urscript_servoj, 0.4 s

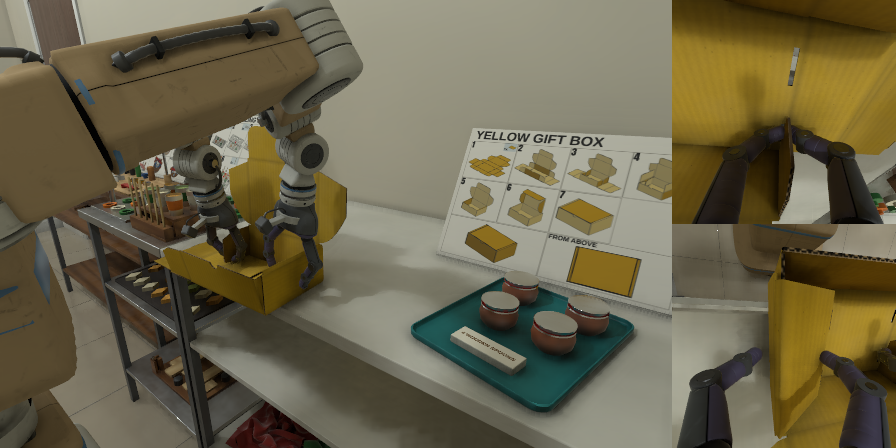R joints 109 10 -119 79 -55 24 72, 457 -99 847, 0 20 -98, -2 98 20, 66, tips 0 -33 146, 0 49 145. L joints 100 1 -110 79 -73 -5 91, 475 107 816, 27 8 -96, -22 97 2, 0, tips 0 8 143, 0 -5 144. Torso joints 423. Base. Camera 4 -608 1178, 71 62 -33, 65 -76 -3
servoj([1.8967, 0.1680, -2.0717, 1.3716, -0.9665, 0.4261, 1.2633]) # right
rq_move(122) # right
set_thumb([0.000, -0.033, 0.146]) # right
set_index([0.000, 0.049, 0.145]) # right
servoj([1.7538, 0.0173, -1.9217, 1.3757, -1.2800, -0.0833, 1.5886]) # left
rq_move(255) # left
set_thumb([0.000, 0.008, 0.143]) # left
set_index([0.000, -0.005, 0.144]) # left
set_torso([0.423])
set_base([0.000, 0.000, 0.0000])

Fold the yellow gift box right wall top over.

servoj([1.9005, 0.2402, -2.0336, 1.4295, -0.9428, 0.4312, 1.2512]) # right
rq_move(160) # right
set_thumb([0.000, -0.033, 0.145]) # right
set_index([0.000, 0.030, 0.146]) # right
servoj([1.7289, 0.0197, -1.9349, 1.3678, -1.2558, -0.0985, 1.5838]) # left
set_thumb([0.000, -0.016, 0.129]) # left
set_index([0.000, 0.033, 0.117]) # left
set_base([0.000, 0.000, 0.0001])
